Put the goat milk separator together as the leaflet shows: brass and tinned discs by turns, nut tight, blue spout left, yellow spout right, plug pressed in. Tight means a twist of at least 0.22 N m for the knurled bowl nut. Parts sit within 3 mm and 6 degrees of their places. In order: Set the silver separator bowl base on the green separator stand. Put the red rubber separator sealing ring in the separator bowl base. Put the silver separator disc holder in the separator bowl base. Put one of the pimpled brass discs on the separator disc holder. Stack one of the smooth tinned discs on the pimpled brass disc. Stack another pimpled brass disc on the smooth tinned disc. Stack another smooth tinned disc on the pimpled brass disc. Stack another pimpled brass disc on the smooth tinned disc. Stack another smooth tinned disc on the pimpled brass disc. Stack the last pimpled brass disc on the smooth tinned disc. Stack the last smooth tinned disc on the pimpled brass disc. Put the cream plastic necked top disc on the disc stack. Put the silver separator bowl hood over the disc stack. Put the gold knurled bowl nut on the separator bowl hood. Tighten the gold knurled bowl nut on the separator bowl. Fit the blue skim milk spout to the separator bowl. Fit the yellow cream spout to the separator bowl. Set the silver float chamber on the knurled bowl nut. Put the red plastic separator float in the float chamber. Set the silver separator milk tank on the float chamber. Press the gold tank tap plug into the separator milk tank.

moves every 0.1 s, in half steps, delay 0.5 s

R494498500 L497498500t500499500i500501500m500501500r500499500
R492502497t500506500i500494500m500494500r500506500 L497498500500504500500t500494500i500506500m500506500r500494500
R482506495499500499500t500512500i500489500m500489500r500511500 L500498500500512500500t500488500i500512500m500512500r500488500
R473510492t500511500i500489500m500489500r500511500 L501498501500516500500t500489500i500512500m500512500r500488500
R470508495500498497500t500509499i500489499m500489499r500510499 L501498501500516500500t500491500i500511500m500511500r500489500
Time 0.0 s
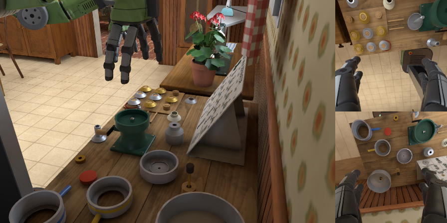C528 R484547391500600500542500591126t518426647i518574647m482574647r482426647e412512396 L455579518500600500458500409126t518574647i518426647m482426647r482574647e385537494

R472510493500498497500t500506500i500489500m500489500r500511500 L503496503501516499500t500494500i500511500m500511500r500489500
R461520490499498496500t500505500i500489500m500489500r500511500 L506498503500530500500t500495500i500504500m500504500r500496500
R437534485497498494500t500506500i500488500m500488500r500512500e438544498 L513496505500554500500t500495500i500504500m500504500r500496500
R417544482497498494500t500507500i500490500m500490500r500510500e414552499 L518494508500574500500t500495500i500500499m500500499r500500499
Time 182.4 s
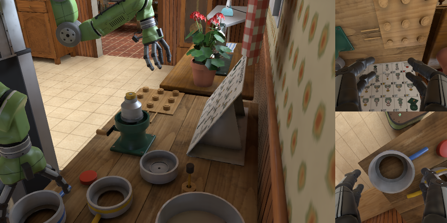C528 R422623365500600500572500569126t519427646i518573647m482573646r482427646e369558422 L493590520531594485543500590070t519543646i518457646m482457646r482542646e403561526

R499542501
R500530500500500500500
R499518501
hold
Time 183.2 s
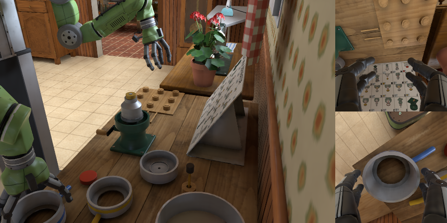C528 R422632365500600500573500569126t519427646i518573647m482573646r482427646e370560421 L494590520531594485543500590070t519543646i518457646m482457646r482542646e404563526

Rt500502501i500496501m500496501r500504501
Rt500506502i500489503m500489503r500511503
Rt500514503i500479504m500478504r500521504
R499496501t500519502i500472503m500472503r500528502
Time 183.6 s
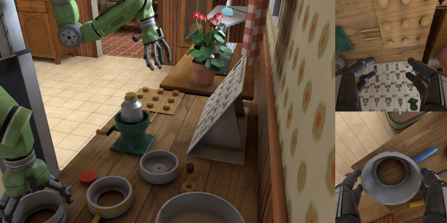C528 R422632365500600500573500569122t519432646i518569647m482569647r482431647e370560421 L493590520531594485543500590070t519543646i518457646m482457646r482542646e404563526

R500476503m500473502
R503450509
R513428526
R524420546r500525502
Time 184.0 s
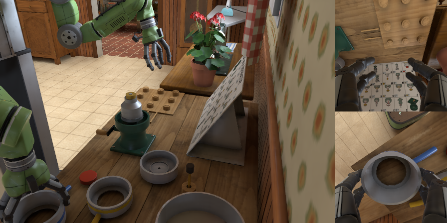C528 R422632365500600500573500569110t519437648i518563648m482562648r482439648e370560421 L493590520531594485543500590070t519543646i518457646m482457646r482542646e404563526

R535418561
R538420566
R539422568
R539424571
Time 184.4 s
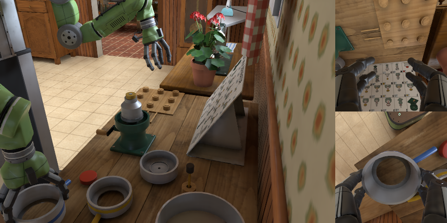C528 R424621369500600500573500569109t519438648i518562648m482562648r482440648e369560423 L493590520531594485543500590070t519543646i518457646m482457646r482542646e404563526

R539424571
R539426571
R542430573
R544436576
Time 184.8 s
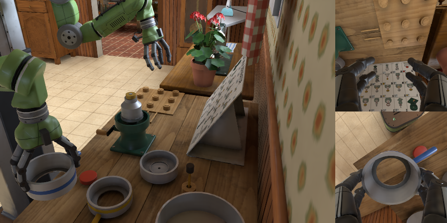C528 R431606381500600499573500569109t519438648i518562648m482562648r482440648e370559426 L493590520531594485543500590070t519543646i518457646m482457646r482542646e404563526

R546440581
R547444585
R547454588
R548462589
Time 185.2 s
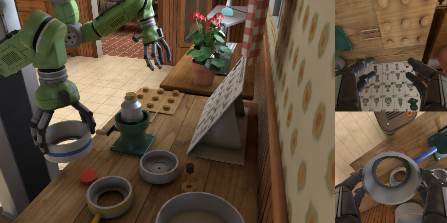C528 R440591396500600499573500569109t519438648i518562648m482562648r482440648e374555428 L494590520531594485543500590070t519543646i518457646m482457646r482542646e404563526

R550474591
R551484592
R552492594
R552496594
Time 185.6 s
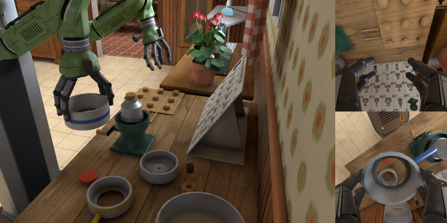C528 R450580414500600499573501569109t519438648i518562648m482562648r482440648e380545431 L493590520531594485543500590070t519543646i518457646m482457646r482542646e404563526

R551498589
R546500581
R531508556
R513518529
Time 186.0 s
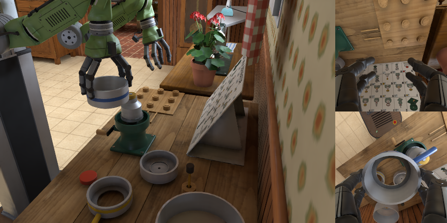C528 R461576433499600499573501569109t519438648i518562648m482562648r482440648e389541436 L494590520531594485543500590070t519543646i518457646m482457646r482542646e404563526

R503514509
hold
hold
hold
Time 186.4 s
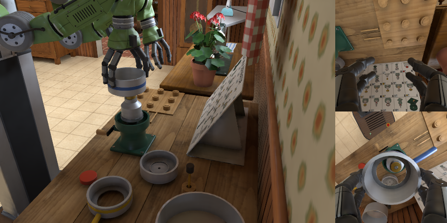C528 R471577450499600499573501569109t519438648i518562648m482562648r482440648e399541442 L494590520531594485543500590070t519543646i518457646m482457646r482542646e404563526

R497498500
hold
R497512500 Le508516500
R496538498
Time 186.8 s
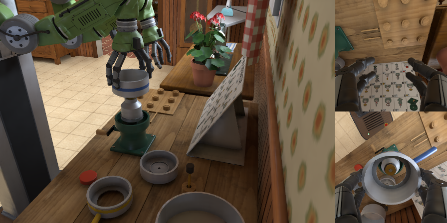C528 R471579451500600500573500569109t519438648i518562648m482562648r482440648e399543442 L493590520531594485543500590070t519543646i518457646m482457646r482542646e404563526

R496560498e490528498
R499566499t498517502i501474502m501473502r501525501
R496574498i501474502m501473502r501525501
R496574498501498499500i501474502m501473502r501525501
R496562498i501474502m501473502r501524502
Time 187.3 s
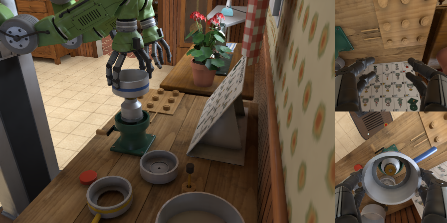C528 R471583452500600500572500569109t519438648i518562648m482562648r482440648e399546442 L493591520531594485543500590070t519543646i518457646m482457646r482542646e405565526

R499542499i501474502m501473502r501524502
R499522499i501474502m501473502r501524502
R496508498i501474502m501473502r501525501
Ri501474502m501473502r501525501
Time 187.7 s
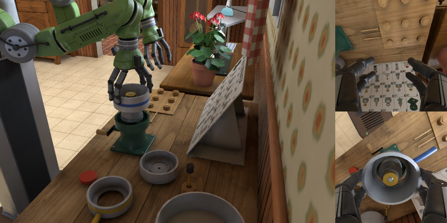C528 R471596451499600500572500569109t519438648i518562648m482562648r482440648e396551442 L494590520531594485543500590070t519543646i518457646m482457646r482542646e405565526

Ri501474502m501473502r501525502
Ri501474502m501473502r501524502
Ri501474502m501473502r501524502
Ri501474502m501473502r501525502
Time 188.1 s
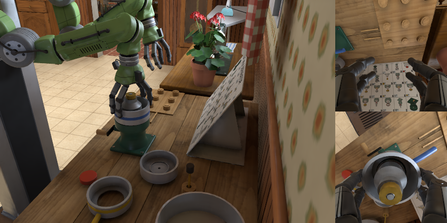C528 R471605451500600501572500569109t519438648i518562648m482562648r482440648e395552441 L494590520531594485543500590070t519543646i518457646m482457646r482542646e405565526

R497500497i501474502m501473502r501525502
Ri501474502m501473502r501525502
Ri501474502m501473502r501525501
Ri501474502m501473502r501525501
Ri501474502m501473502r501524502
Rt499513502i501480502m501480502r501518502
Rt500504501i500493501m500493501r500506501
Rt500499500i500501500m500501500r500499500
Rt500499500i500501500m500501500r500499500
Rt500498500i500502500m500501500r500498500
Rt500498500m500502500r500498500
Rt500493500i500506501m500506501r500494501
Rt500492500i500507500m500508500r500492500
Rt500494499r500493499
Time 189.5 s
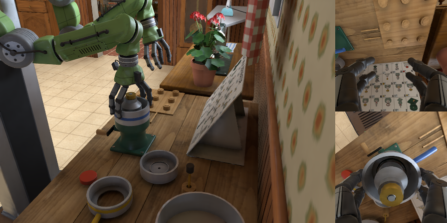C528 R471605451500600501572500569114t519435647i518565648m482565647r482437648e395552441 L494590520531594485543500590070t519543646i518457646m482457646r482542646e405565526

Ri500502499m500502499
R499494499r500498499
R497470497
R496444493
R495426474
R492422450
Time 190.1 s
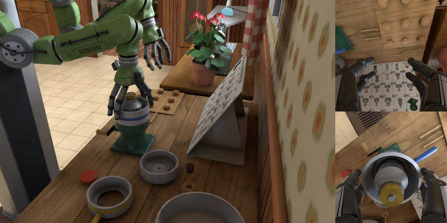C528 R471605451500600501572500569126t519427647i518572648m482573647r482429648e395553441 L494590520531594485543500590070t519543646i518457646m482457646r482542646e405565526

R487444419
R485474396
R484502386
R484522386
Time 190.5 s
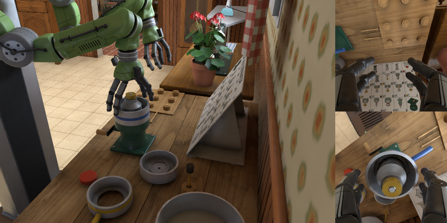C528 R471595449500600501572499569126t519427646i518573647m482573647r482428647e396551441 L494590520531594485543500590070t519543646i518457646m482457646r482542646e405565526

R484540392
R485552399
R486564406497502500500
R486574412
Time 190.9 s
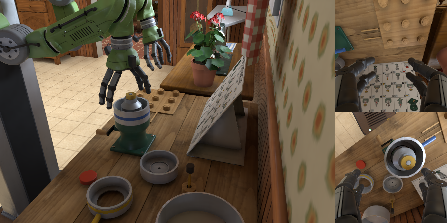C528 R468588429500600501572499569126t519427646i518573647m482573647r482428647e395549434 L494590520531594485543500590070t519543646i518457646m482457646r482542646e405565526

R487580416
R488582420
R487580425
R488576432
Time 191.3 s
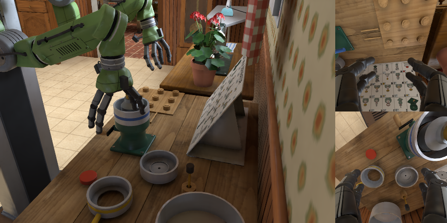C528 R466597410500600501572499569126t519427646i518573647m482573647r482428647e393552426 L494590520531594485543500590070t519543646i518457646m482457646r482542646e405565526

R492562453
R495546474
R497524491
hold
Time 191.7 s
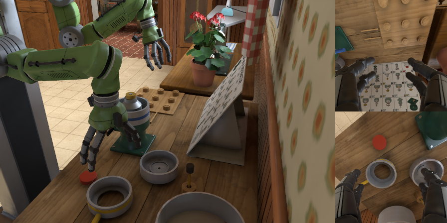C528 R464614392499600501572500569126t519427646i518573647m482573647r482428647e393553420 L494590520531594485543500590070t519543646i518457646m482457646r482542646e405565526

hold
R499498501
hold
hold
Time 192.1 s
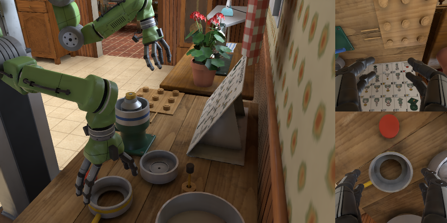C528 R462627383499600501572500569126t519427646i518573647m482573647r482427647e394552417 L494590520531594485543500590070t519543646i518457646m482457646r482542646e405565526

hold
hold
R499498501
hold
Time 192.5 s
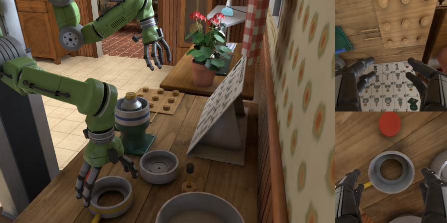C528 R463627383500600500573500569126t519427646i518573647m482573647r482428647e394552417 L494590520531594485543500590070t519543646i518457646m482457646r482542646e405565526

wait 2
R499520501e504514499 Le511514500
R499538501
R499540501
R501526499
R497516500
R497504500
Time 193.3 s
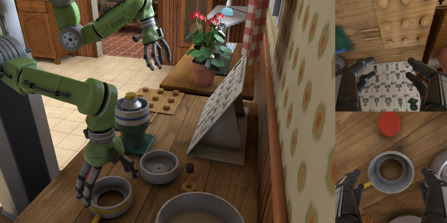C528 R463628383500600500572500569126t519427646i518573647m482573647r482428647e394553417 L493590520531594485543500590070t519543646i518457646m482457646r482542646e405566526

hold
hold
Rt499503500i500498500m500498500r500502500
Rt499509500i500492500m500492500r500508500
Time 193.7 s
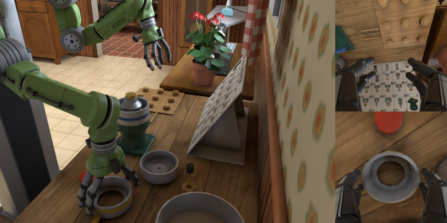C528 R463635383500600500573500569126t519427646i518573647m482573647r482428647e396553416 L494590520531594485543500590070t519543646i518457646m482457646r482542646e406567526

Rt500512500i500489500m500489500r500511500
Rt500508500i500495500m500495500r500505500
Rt500503501i500495501m500494501r500506501
Rt500509503i500484503m500484503r500515503
Rt500517503i500472503m500472503r500526503
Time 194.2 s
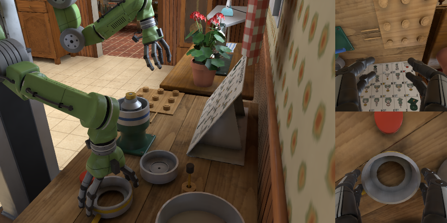C528 R463635383500600500573500569126t518429647i518571647m482571647r482429647e396554416 L493590520531594485543500590070t519543646i518457646m482457646r482542646e406567526

hold
R497496503t500517502
R497476508
R499452517
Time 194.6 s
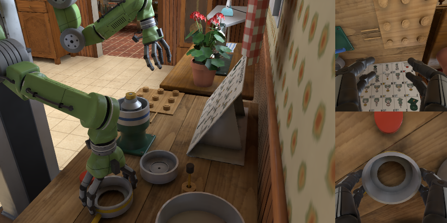C528 R463635383500600500573500569112t518436647i518564647m482564647r482438648e396554417 L494590520531594485543500590070t519543646i518457646m482457646r482542646e406567526

R503430533
R504416548
R507410557
R507410560
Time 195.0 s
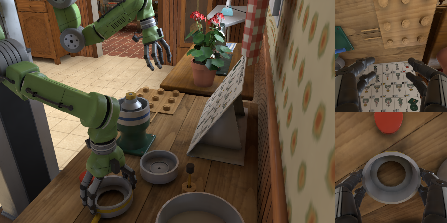C528 R463633384500600500572500569109t519437648i518562648m482562648r482439648e395554417 L494590520531594485543500590070t519543646i518457646m482457646r482542646e406567526

R507412557
R507412557
R507412562
R508414567
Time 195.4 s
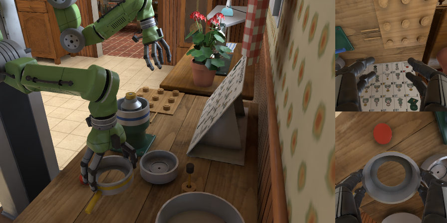C528 R464615395501600500572500569109t519437648i518562648m482562648r482439648e392555422 L493590520531594485543500590070t519543646i518457646m482457646r482542646e406567526

R508420572
R509428577
R510438584
R510450592
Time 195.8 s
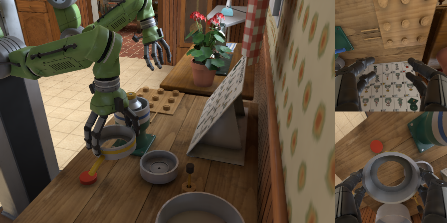C528 R465599405501600500573500569109t519437648i518562648m482562648r482439648e392553426 L494590520531594485543500590070t519543646i518457646m482457646r482542646e406567526

R510466598
R510484601
R510494598
R509498588
